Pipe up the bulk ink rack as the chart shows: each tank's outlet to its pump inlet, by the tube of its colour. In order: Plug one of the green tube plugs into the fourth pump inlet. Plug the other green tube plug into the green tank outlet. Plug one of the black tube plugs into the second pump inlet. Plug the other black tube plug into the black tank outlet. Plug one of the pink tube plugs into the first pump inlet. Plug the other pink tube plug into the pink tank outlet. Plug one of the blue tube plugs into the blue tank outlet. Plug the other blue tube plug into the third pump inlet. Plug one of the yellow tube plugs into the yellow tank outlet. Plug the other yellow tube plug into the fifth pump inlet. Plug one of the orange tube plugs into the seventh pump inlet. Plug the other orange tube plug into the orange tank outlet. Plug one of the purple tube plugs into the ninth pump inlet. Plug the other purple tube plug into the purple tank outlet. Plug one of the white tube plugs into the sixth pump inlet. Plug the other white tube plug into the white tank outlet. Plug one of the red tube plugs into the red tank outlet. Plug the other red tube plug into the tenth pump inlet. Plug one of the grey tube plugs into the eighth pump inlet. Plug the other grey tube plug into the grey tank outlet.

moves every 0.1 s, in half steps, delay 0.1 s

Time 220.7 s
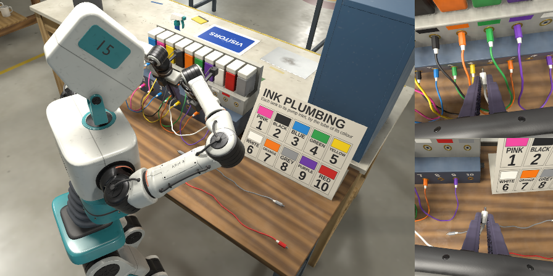C543 R513716501528593526568500426013e519661413 L474736565521593530581500442013e392671577

R492502507499496502500 L512556508500502500500
R493500505 L513550502500502500500
R496500505 L512544497
R499502502 L514534493
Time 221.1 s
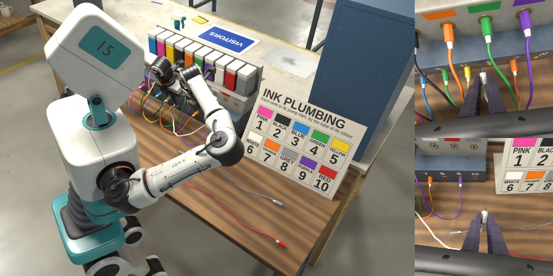C543 R511716503527593526570500428013e519661414 L477749566522593529580500440013e394675578

L515524492
L516516490
L512510493
L508504497
